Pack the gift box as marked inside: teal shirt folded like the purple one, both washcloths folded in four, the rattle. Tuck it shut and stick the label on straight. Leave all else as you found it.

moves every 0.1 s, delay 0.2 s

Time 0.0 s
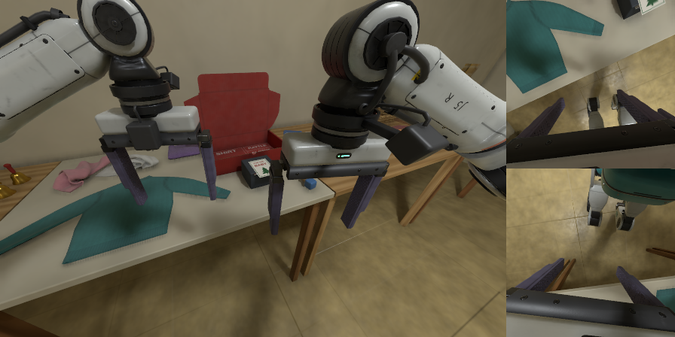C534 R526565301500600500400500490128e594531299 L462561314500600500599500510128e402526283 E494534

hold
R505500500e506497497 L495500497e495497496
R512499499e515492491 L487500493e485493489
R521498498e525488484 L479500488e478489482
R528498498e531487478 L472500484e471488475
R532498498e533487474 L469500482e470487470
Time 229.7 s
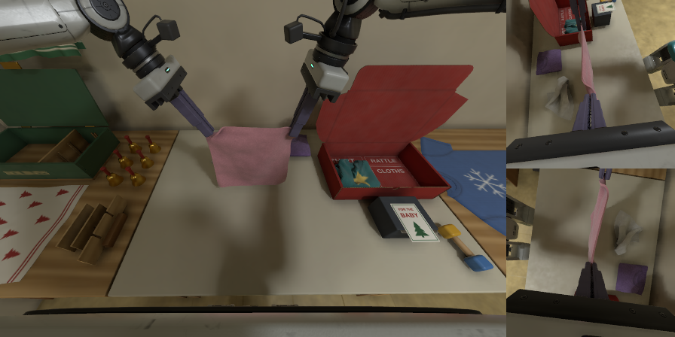C550 R526573343480598500501500600003e590497287 L471574343547588500500500400003e393513284 E500550

R499521497 L500521498
R500519489 L500519490
R501517482 L500517483
R501515478e510497493 L500515479
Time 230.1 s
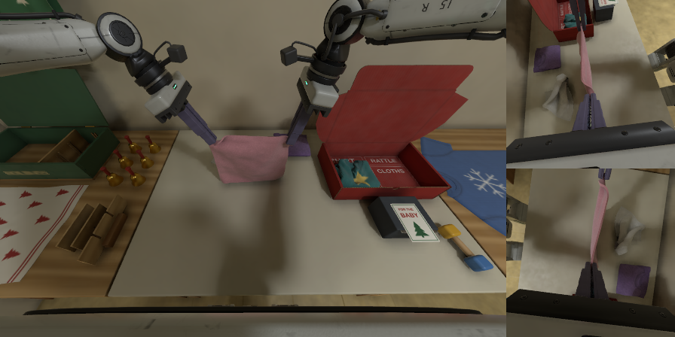C550 R526583342480598500501500600003e591500289 L471582342547588500500500400003e392516284 E500550

R500514476e508496493 L500515477
R500515478 L500516479
R500516480e510505498 L500516480
R500516481e512510499 L500516481
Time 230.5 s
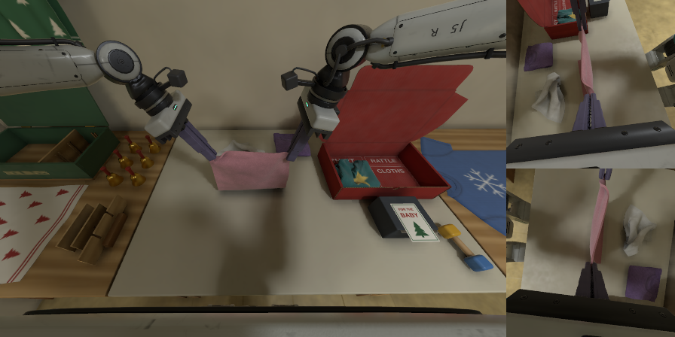C550 R526589332480598501501499600003e595499286 L472589333547588500500500400003e387518281 E500550

R500515481 L500515480
R500515480 L500514480
R500514480e508506499 L500514480e493501493
R500515481e509511500 L500516479e494501493
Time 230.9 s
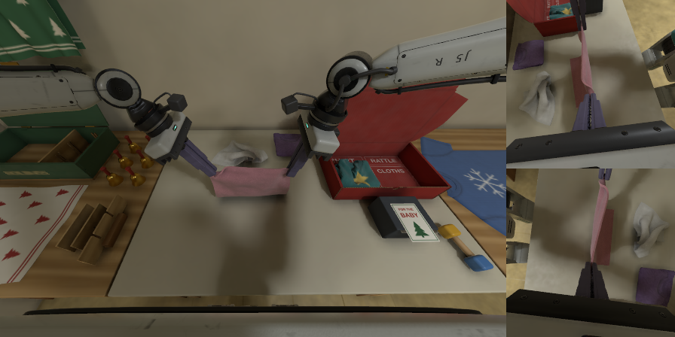C550 R526596323480598501501499600003e598502285 L472596324547588500500500400003e383520277 E500550

R500516481499500501500 L500516480e493503493
R499515480 L499516481e495505495
R499514480e505507501 L499515481e494504493
R499515481e507513502 L500516481e495504495
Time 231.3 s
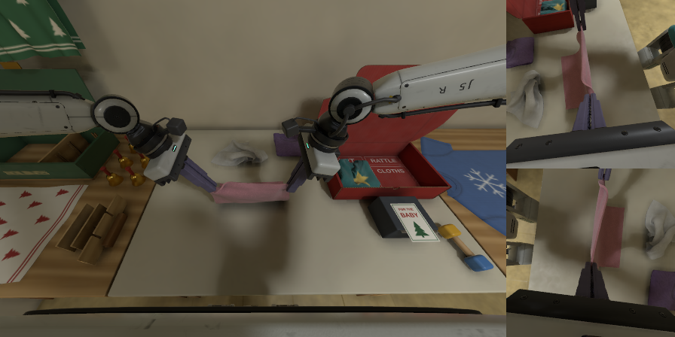C550 R526603315479598500501500600003e601505285 L471603315547588500500500400003e381521275 E500550

R500517482e504511502 L500516481
R500517482e501507502 L500516481
R499516481e501511503 L499516481
R500516481e505515503 L499516482e496510494
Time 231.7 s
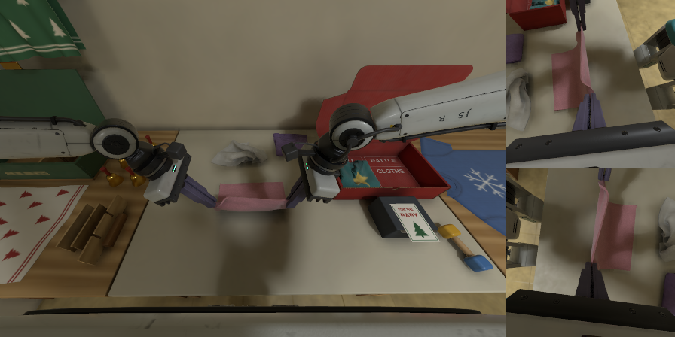C550 R526610307479598500501500600003e603509286 L471610307547588500500500400003e379523273 E500550

R501517482e504515502 L500516482e493515495
R500516481e504514502 L501515481
R499515481e504518503 L501514481e496512494
R500514482e501516503 L500513482e495515493
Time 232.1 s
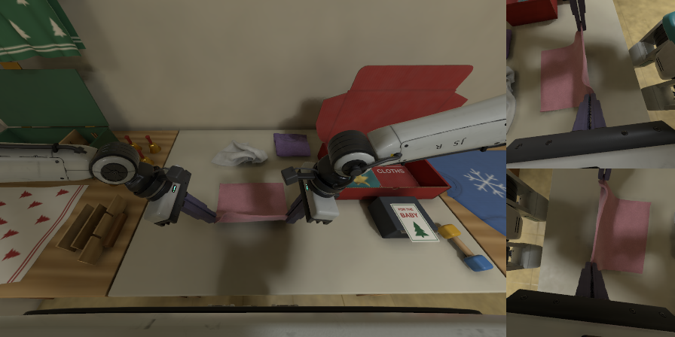C550 R526617298479598500501500600003e605515287 L472617299547588500500500400003e377528271 E500550

R500513484e499510503 L499512485
R500510488e499506502 L499510488
R500507491 L500507491
R500504495
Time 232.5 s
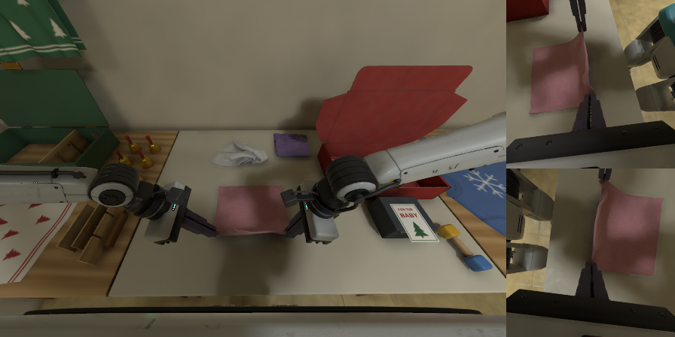C550 R526623292479598500501500600003e605521288 L471623292547588500500500400003e375533269 E500550

hold
L500500500
hold
R500499501
R501496504 L500497502
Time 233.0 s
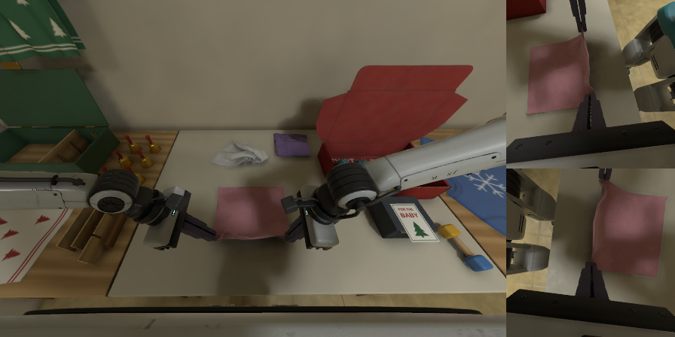C550 R526624290479598500501500600003e605521288 L471623291547588500500500400003e375533269 E500550

R501492507499500499500 L500494505499500500500
R501488510498500499500 L499491510498500501500
R500487513497500500500 L500488513497501501500
R501488516497500500500 L500488513497501501500
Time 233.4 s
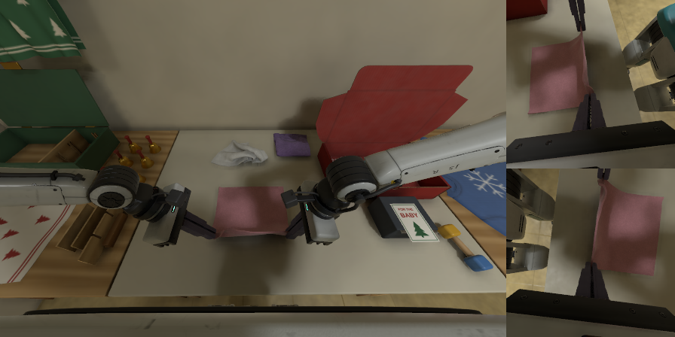C550 R526621293480598499501502600003e606519288 L471621293546589499500499400003e375532269 E500550

R501489516497500500500 L500489513497500500500
R500490516497500500500 L500491514497500500500
R500491517497501500500 L500493515497500501500
R501492517496501500500 L500494517496500502500
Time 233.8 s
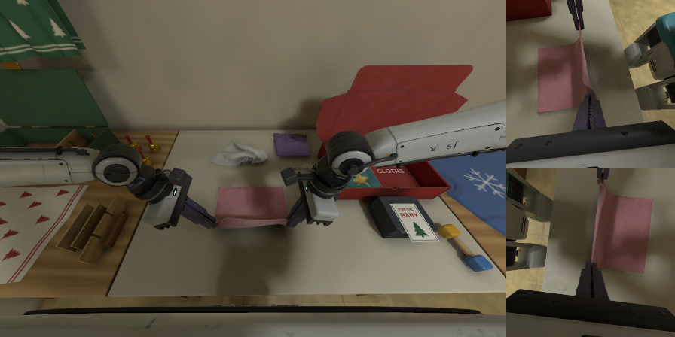C550 R526616300479598494501506600003e606518287 L471616299546589494499494400003e377530272 E500550

R501493517495500500500 L500494518495500501500
R500495518495500500500 L500495518495500501500
R499497519495500500500 L500497519495500501500e513497514
R500499518495500500500e491503507 L500498519496500501500
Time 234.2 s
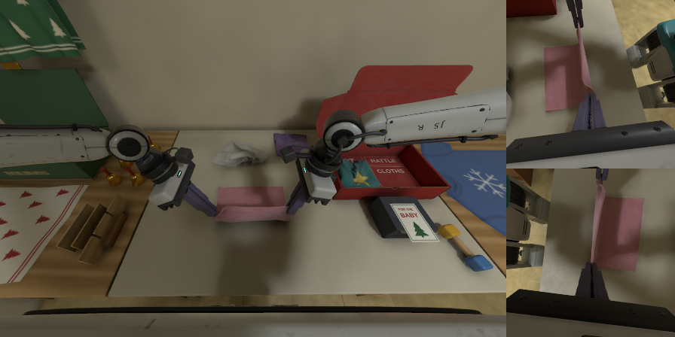C550 R526613308479597488501513599003e604519289 L471613307544589488499487401003e381529277 E500550

R501501518496500500500 L500500518496500501500
R501504518497500500500 L500505517496500501500
R501507517497500500500 L501509517497500502500
R501510517496500500500 L501511517497500502500
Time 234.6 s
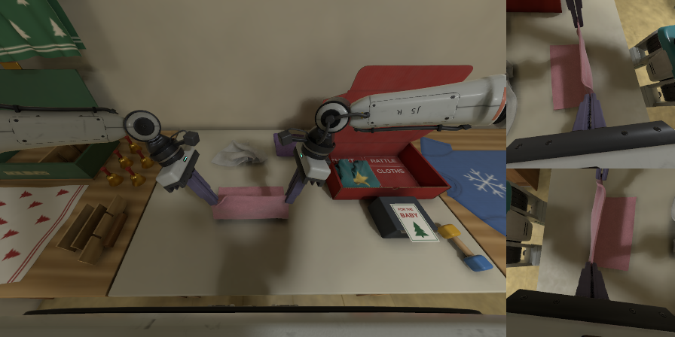C550 R527613316479596481501519598003e600522292 L471614315543588482499480402003e387530283 E500550

R501512516496500500500 L501512517497500501500
R500513516497500500500 L500512516497500501500
R500513516497500500500 L500511515497500501500
R500513514497500500500 L500513514497500501500
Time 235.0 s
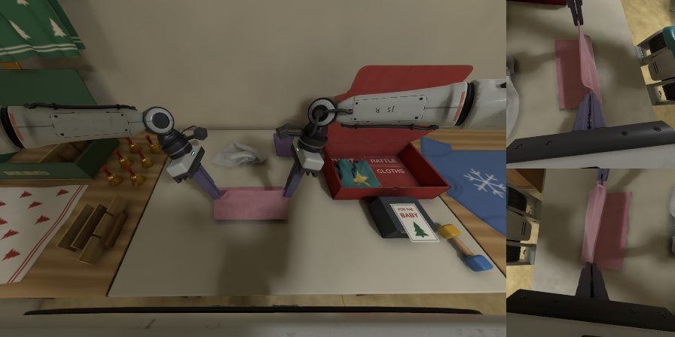C550 R527618323479595476501525597003e595527295 L472619322541588477499475403003e393533289 E500550

R500514514497501500500 L501514514497500501500
R501514514497501500500 L501515514497500501500
R501514513498500500500 L500515513497500501500
R501514512498500500500 L499514512497500501500
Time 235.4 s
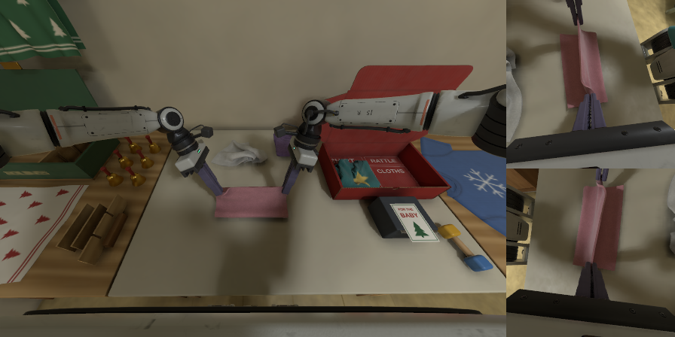C550 R527624329479593471501530595003e589533299 L472625328540587472499470405003e400539293 E500550

R500514512497500500500 L499514511498500501500
R500513512496500500500 L500514511497500501500e519510508
R501512510497500500500 L500512511497500501500e520509508
R501510508498500499500 L499509509498500501500e516508506
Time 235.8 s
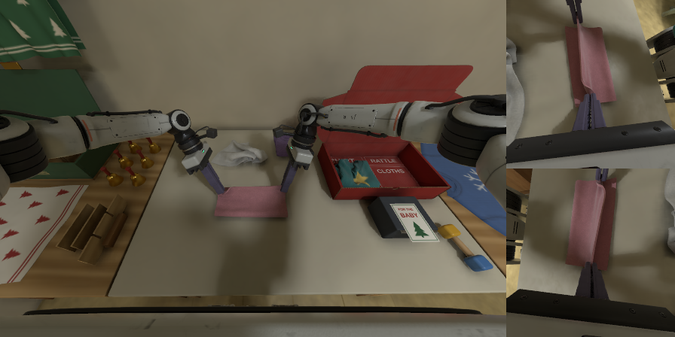C550 R527630335479592466501535594003e582540301 L472631333539586468499465406003e408544297 E500550

R500507505 L499505505e510505504
R500504502499500500500 L500503503500500500500
R501501501
R500500500
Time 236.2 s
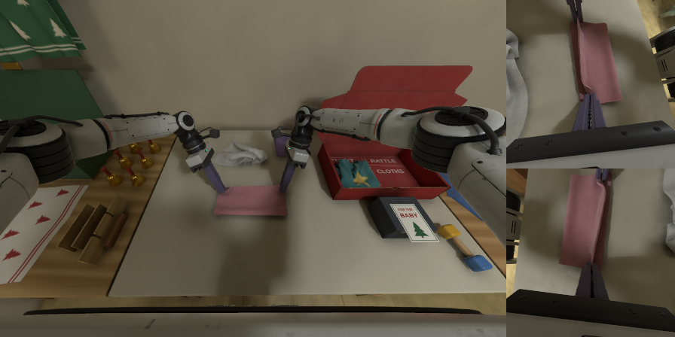C550 R527634337479591464501537593003e577544302 L472634336538586466499463407003e413547298 E500550

hold
hold
hold
R500500500500500500514 L500500500499500500506
R500500500500500500507
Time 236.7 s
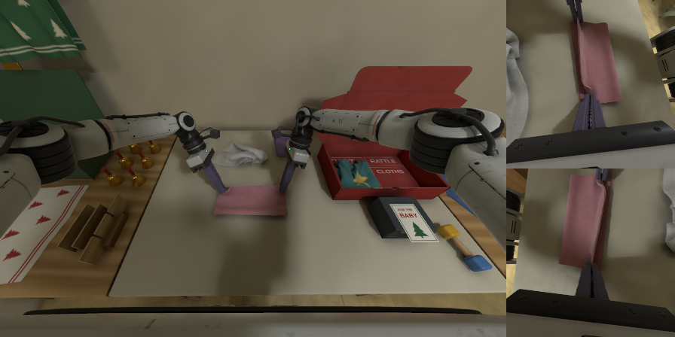C550 R527634337479591464501537593003e577544302 L472634336538586466499463407003e413547298 E500550

L500500500500500500500
hold
hold
hold
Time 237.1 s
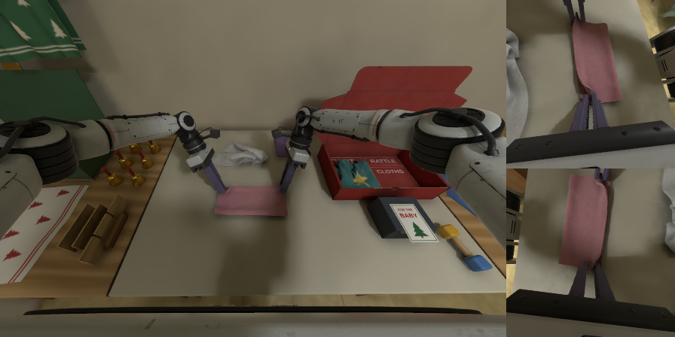C550 R527634337479591464501537593017e577544302 L472634336538586465499463407009e413547298 E500550

R500500500500500500497
hold
R500500500500500500505
hold
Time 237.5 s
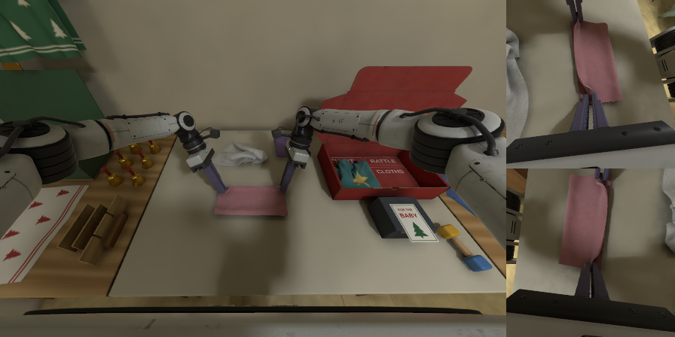C550 R527634337479591464501537593004e577544302 L472634336538586465499463407009e413547298 E500550

hold
hold
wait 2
R499500501502500500500 L500500501502500501505
R499499502504500500505 L500499502505501502500
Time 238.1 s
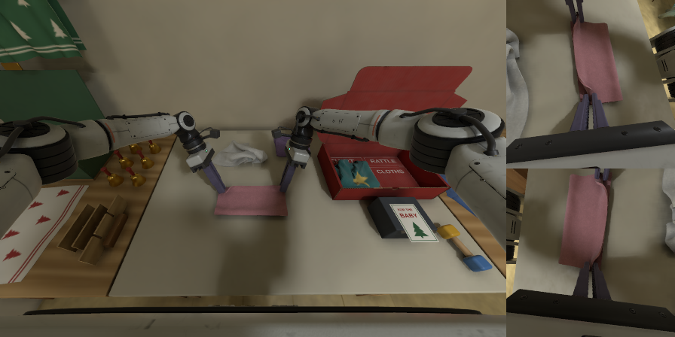C550 R527634337479591464501537593008e577544302 L472634336538586465499463407009e413547298 E500550

R498498503507499500500 L499498503507501502500
R498498504508499500506 L499498506508501503506
R498499507508499498500 L499499509509501504500
R499500510508499497500 L499500511509501504500
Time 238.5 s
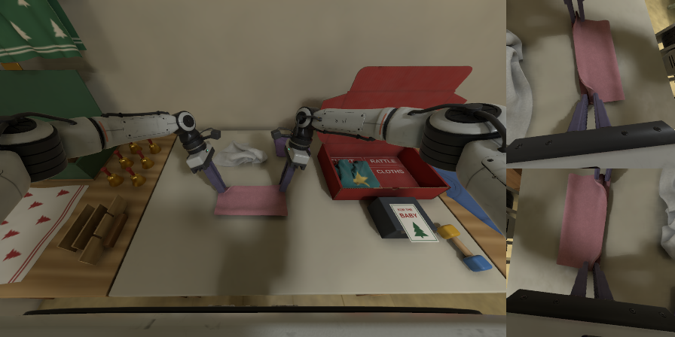C550 R526633338479594472500528596014e581541301 L471634338535590473499472404015e410544298 E500550

R499500512508499496500 L498501512508501504500
R500500512508500496500 L499500513508501504500
R500498510507499497500 L500499511506500504505
R500496507505499499504 L500497507505499504503e503489502
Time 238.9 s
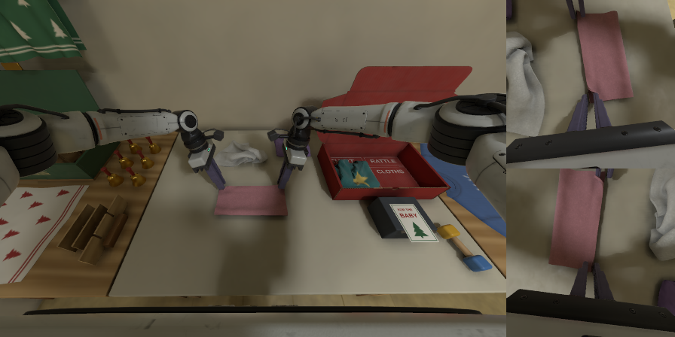C550 R526633343485598484500516599014e581538301 L471634343529595485499484401015e410541298 E500550

R500494504504499500500 L501494506505499503500
R501492503504498500500 L501491504504499503500
R500490503504498500500 L501490504503499503500
R500490502503499500500 L501490503503499503500
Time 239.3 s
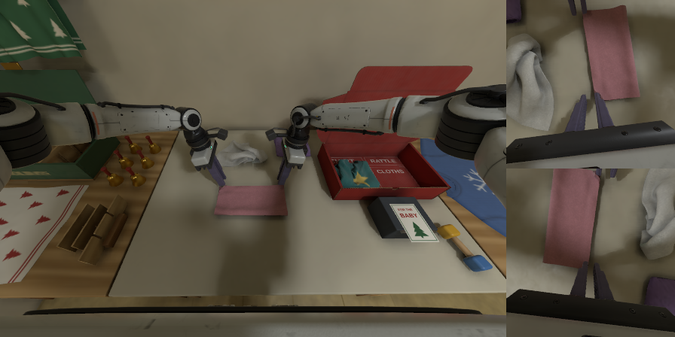C550 R526630346486599491498509600018e582534301 L471631345524597492501491400018e411536298 E500550

R500491501502499500500 L501491502502499502500
R500494501 L501493500501499501500
R500497500501500500500 L500496500
L500499500500500500504
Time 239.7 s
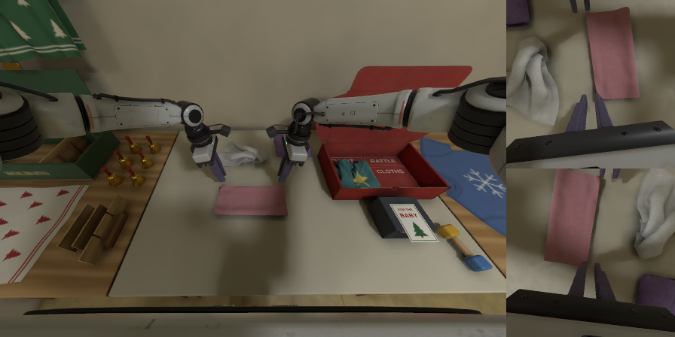C550 R526627346487599494497506600018e584532301 L472627346521598496503495400018e411533298 E500550

hold
hold
hold
L500500500500500500504
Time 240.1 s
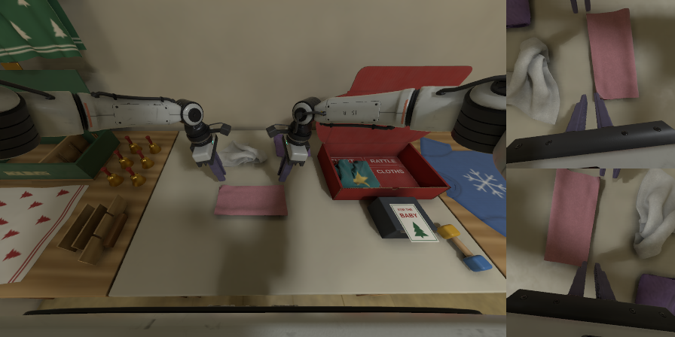C550 R526627346487599495497505600018e584531300 L472627346521598496503495400018e411532298 E500550

L500500500500500500497
hold
hold
R504496499500497500505e503494498 L501498498500497501500
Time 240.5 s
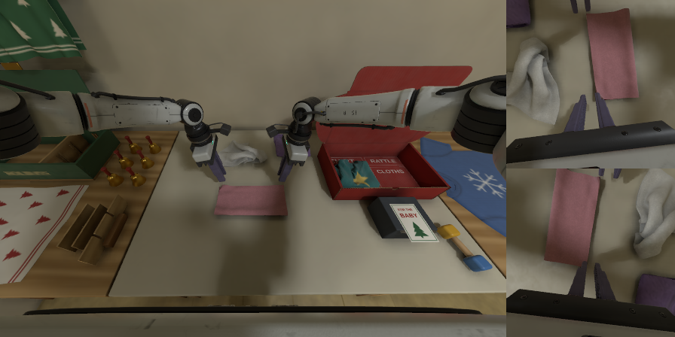C550 R526627346487599494497505600018e584531300 L472627346521598496503495400019e411532298 E500550

R509492497501493500500 L503496497500493502500
R513488494501490500500 L504493496501489502500
R515486493501489499503 L506491495501487503503e503485500
R515485492501488499500 L506491495500485503500e505483500
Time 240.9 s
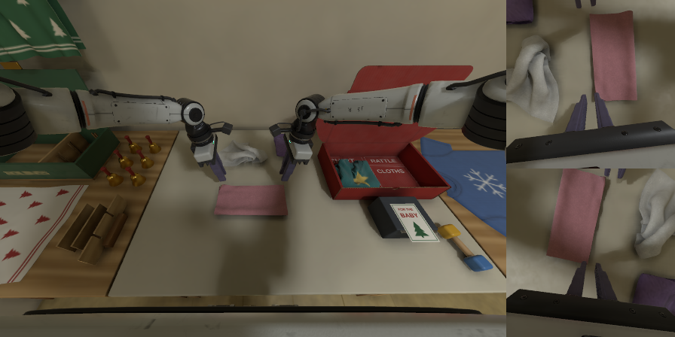C550 R530623345487599494488504599023e587528299 L473625345519598498513496401019e411530298 E500550

R515486491501487499500 L507492495500485503504e507486501
R515487491501487499500 L506492495500486503500e506487500
R515487491501487499505 L506492494500486503500e506488500
R516488489501487500500 L505493494500485503500e507487500
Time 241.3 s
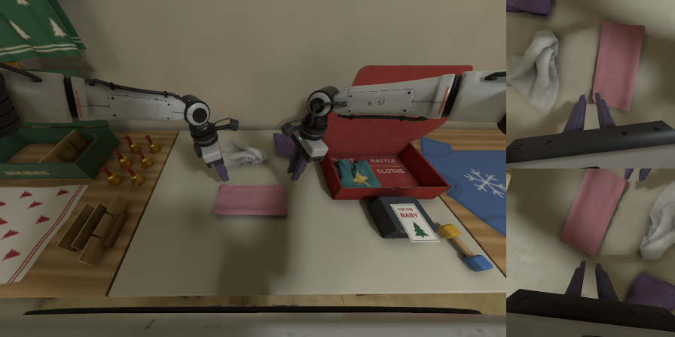C550 R536617341490599495469502595025e594524296 L476621343514599502535497406023e413523298 E500550

R516489489502487500500 L505494494500485503500e509486500
R515490490501488499500 L506495494500486503500
R515490490501488499503 L506496494500486503503
R514491490501487499500 L505496495499486502500
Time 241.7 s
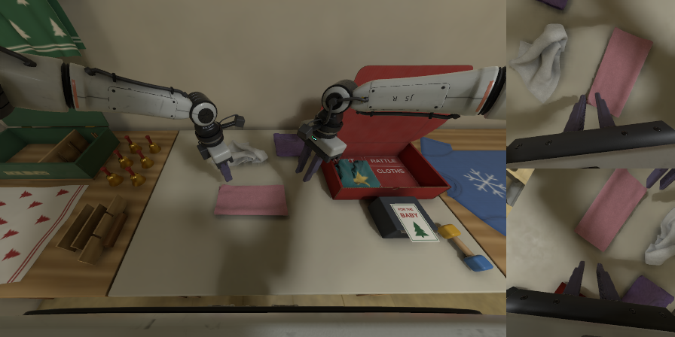C550 R543612337491600495451500587030e601521291 L478618340509599505555500416023e417517298 E500550

R514492490501486499500 L505497494499486502500
R514493489501485499500 L505498494499486501500
R514494487501485499500 L505498494498487501500
R513494487501485499500 L505498494498487501500
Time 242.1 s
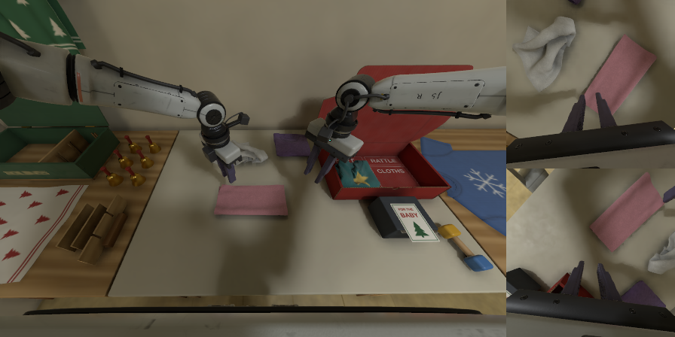C550 R549608332493600496434499575033e607519286 L480617338505600506572501430026e421514299 E500550

R513494487501486499503e511495489 L505497494499487501500
R514495486501486499500 L505498494499487501504
R514494485501485499504 L505498494498487500500
R514495484501485498500 L505498494498487500500
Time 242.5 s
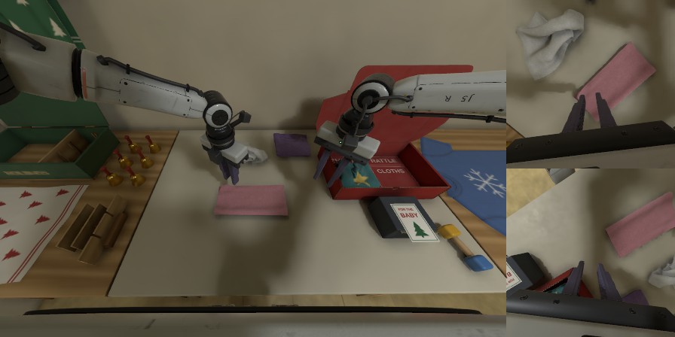C550 R555605326495600497419498558036e613518281 L482616335502600504584500446026e424513299 E500550

R513495485502485498500 L505498495499487501500
R512497484501485499500 L505499495499487501505
R512498483501486499500 L505499494498487501500
R511498484501487499505 L504500494498488501497
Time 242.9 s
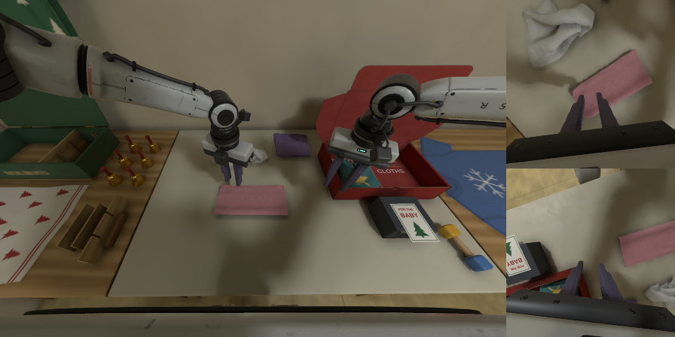C550 R561603319498600499407498538037e619518274 L485615333501600503593500464031e426512299 E500550

R510498486501488499500 L503500495499490500500
R507499489500491499497 L502500497499492500500
R505500492500494499500 L502500498499494500500
R503500496500497500500 L501500499
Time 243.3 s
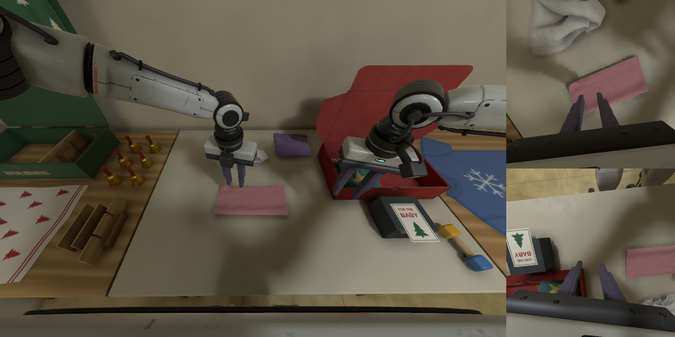C550 R565603313499600500402499521042e624519268 L486615331500600501598500479031e428511299 E500550

R501500498500499500507
hold
hold
hold
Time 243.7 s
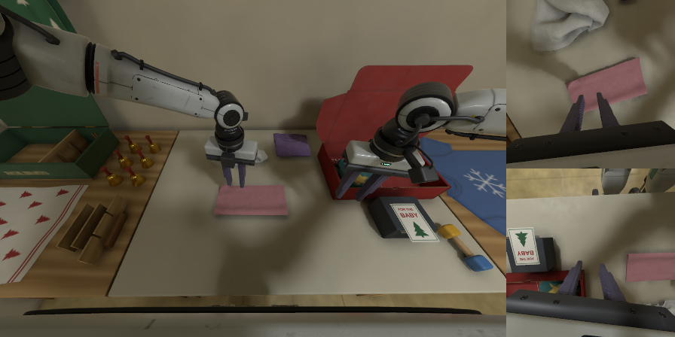C550 R566603312499600500402499518042e625519267 L486615331500600500598500482028e428511299 E500550

hold
hold
R492502505500499501500e493495508 L494499502500499500500
R483504509500498501497 L486498505
R475506513500497502507 L477498507500498500500
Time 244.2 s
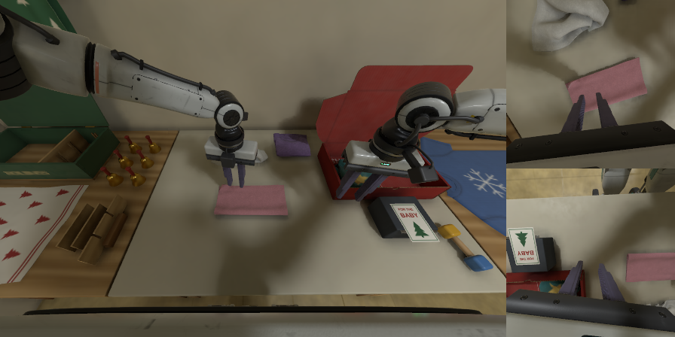C550 R565603312499600500402499518039e623518268 L486615331500600500598500482028e428511299 E500550

R471509515500497502500 L472497507500497500500e475505496
R471511516501497503500 L471497508e474506495
R472512516501497503504 L471497508500498501500e477504494
R474513514501496503500 L471498508500497501500e477507494
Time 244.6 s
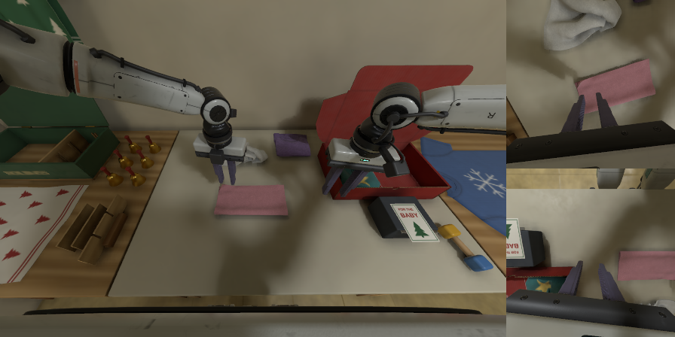C550 R554606318497600500401497513036e615518279 L476614334500600500599500485028e418512297 E500550

R474513512501496503505 L471498507500497500500e475509493
R476513511501497503500 L469498508500497500500e478505492
R478513510500497503500 L469497508500497500500
R479515508500497502500 L470497509500497501500
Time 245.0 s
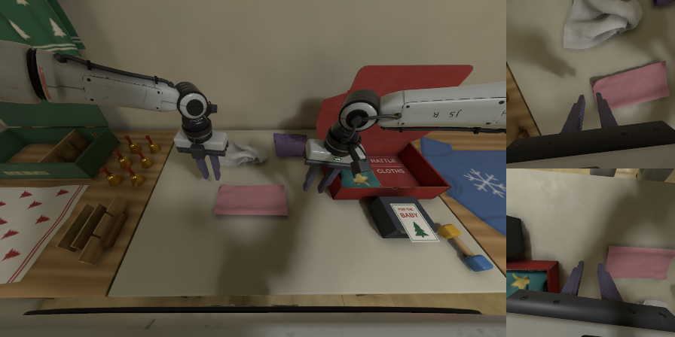C550 R543612324493600500401493508031e607521287 L463613337500600500599500489028e408515294 E500550

R478517508501497502500 L470497510500497501500
R479518508501498503500 L470496511500497500500
R481520506500498503503 L470496512501497500500
R484520505501498502500 L471496511500497500500
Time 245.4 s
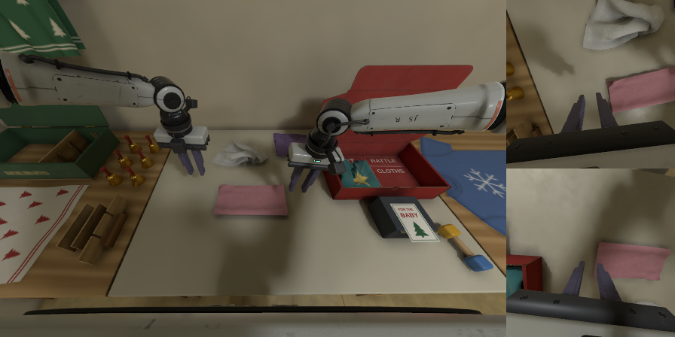C550 R533619328490599500401490504031e600525293 L450611341499600500600501494028e400516290 E500550

R488519504501498502500 L470497510500497500500
R493517502 L469498509500497501500
R497515501500499501495 L468499509500498501500
R500513501 L471500508
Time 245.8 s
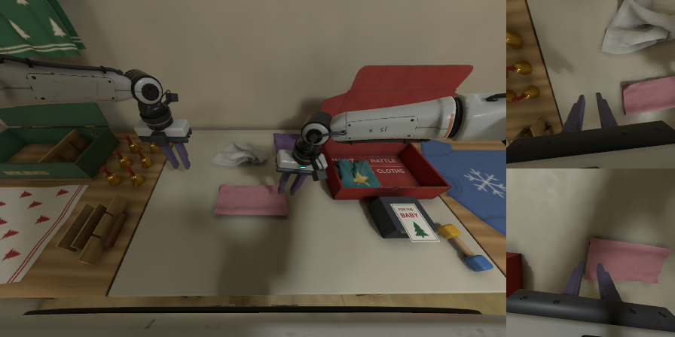C550 R527627330487599500401487501034e596531296 L436610346500600501600500498028e395518287 E500550

R500510501 L475500506
R500507500501500501505 L480499504
R500505499 L485499503
R501503499500500500500 L493500501
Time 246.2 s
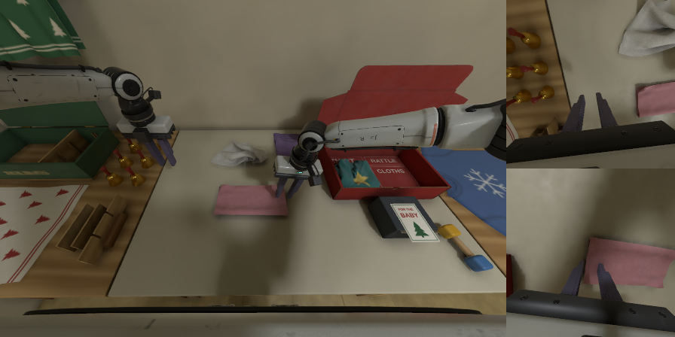C550 R527632330486599500401486500029e595534296 L424610349500600500600500500028e391520285 E500550

L498500500
hold
hold
hold
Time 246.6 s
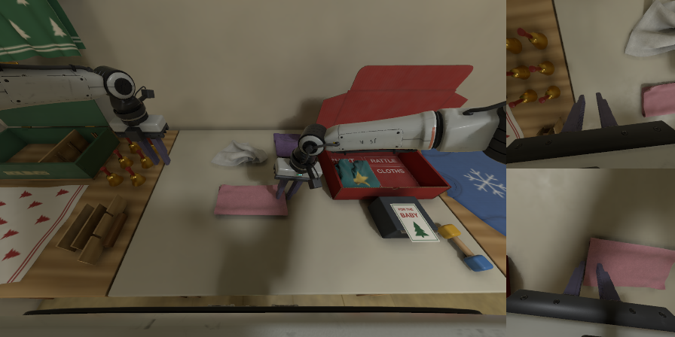C550 R527634330486599500401486500029e595534296 L421610349499600500600501499028e390520284 E500550

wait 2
R500501501
R500502501
R501504500
R501504500
R501504500
R500504500e498500502
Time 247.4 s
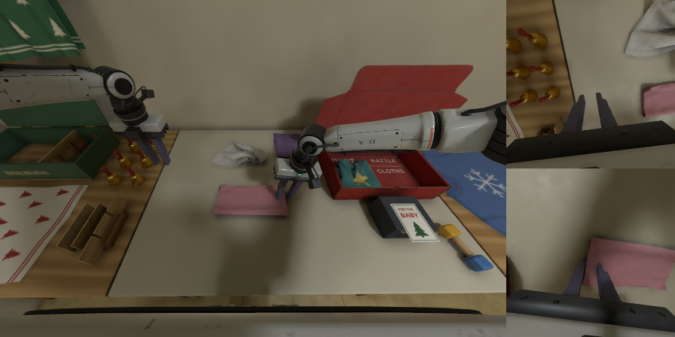C550 R527635330486599500401486500029e595535296 L421610349499600500600501499028e390520284 E500550

R500505500e497499502
R500504500
R500504500
R500500500
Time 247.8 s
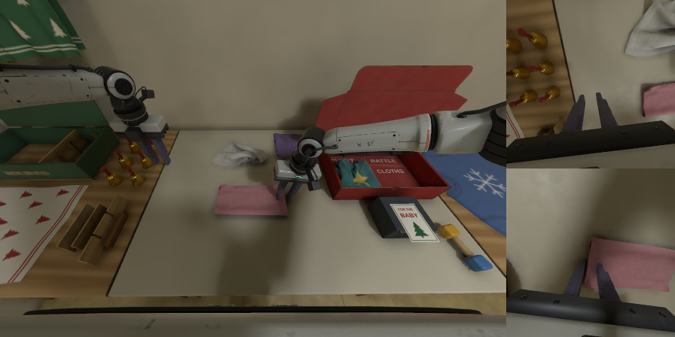C550 R527637330486599500401486500029e594535297 L421610350499600500600501499028e390520284 E500550

hold
hold
hold
hold
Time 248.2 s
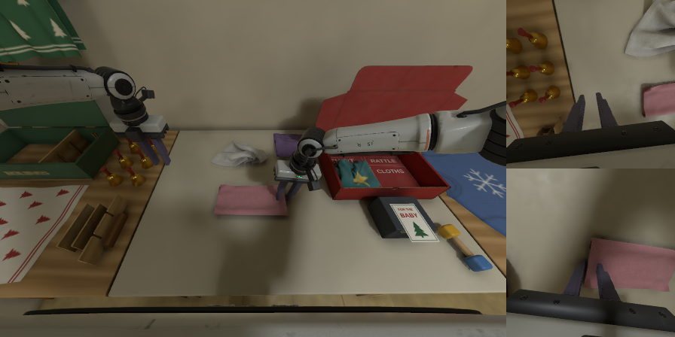C550 R527636330485599500401485500029e594535296 L421610349499600500600501499028e390520284 E500550

hold
R500501500
R500502500
R500503500500501499500
R500503500
R500503500500500500500
hold
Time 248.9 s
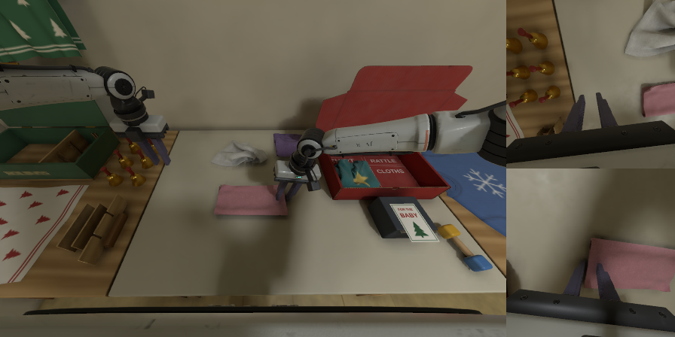C550 R527637330486599500401486501029e594535297 L421610350499600500600501499028e390520284 E500550

R500503500500500500495
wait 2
R500504500500500500505
hold
R501503500
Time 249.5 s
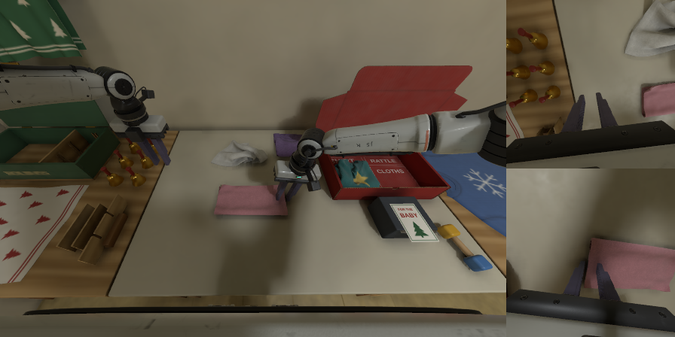C550 R527637330485599500401485500024e594535297 L421610350499600500600501499028e390520284 E500550

R501503500500500499494
R500504500
R500504500500500499494
R499503500
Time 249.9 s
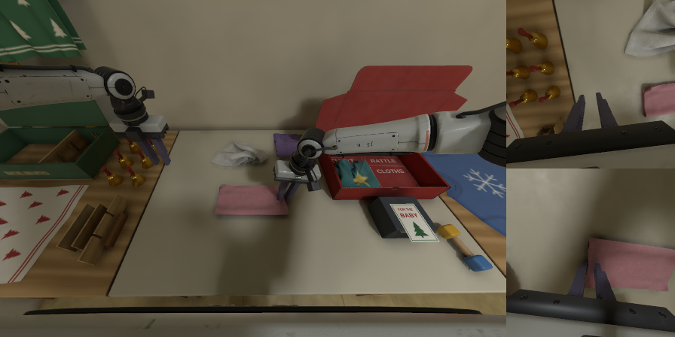C550 R527637330485599501401485500019e594535297 L421610350499600500600501499028e390520284 E500550

R499504499499501499494
R498504499
R498504499500500500496
R498503499
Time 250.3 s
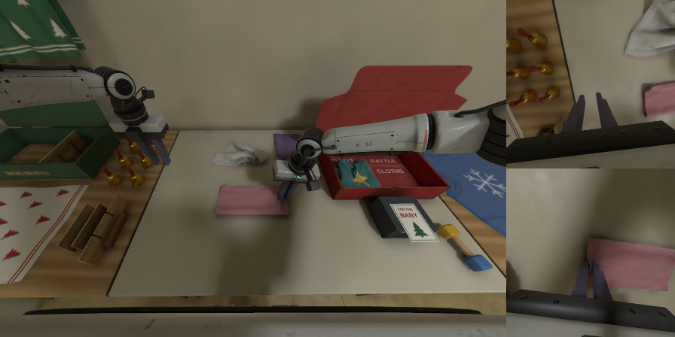C550 R526636330486599500401486501011e593535297 L421610350499600501600501499028e390520285 E500550

R498504499
R497504499
R497503499
hold
